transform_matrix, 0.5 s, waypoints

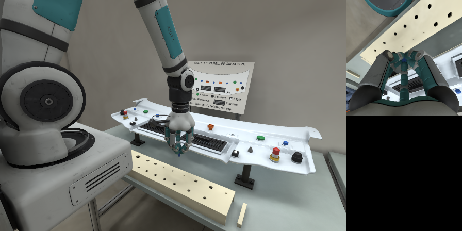R 408 -90 166, 0 0 -100, 100 -1 0, 11, tips 0 -13 147, 13 -4 146, 8 11 147, -8 12 146, -13 -4 146. Base. Camera -66 -357 485, 80 50 -33, 53 -85 1
matrix: 0.005 1.000 0.003 0.408 1.000 -0.005 0.001 -0.090 0.001 0.003 -1.000 0.166; gripper: 0.011; thumb: 0.000 -0.013 0.147; index: 0.013 -0.004 0.146; middle: 0.008 0.011 0.147; ring: -0.008 0.012 0.146; little: -0.013 -0.004 0.146
base: 0.000 0.000 0.000

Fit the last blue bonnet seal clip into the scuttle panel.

matrix: 0.005 1.000 0.000 0.501 1.000 -0.005 -0.001 -0.146 -0.001 0.000 -1.000 0.221; gripper: 0.000; thumb: 0.000 -0.001 0.140; index: -0.001 0.000 0.137; middle: -0.001 -0.003 0.138; ring: 0.001 -0.001 0.137; little: 0.001 0.001 0.137
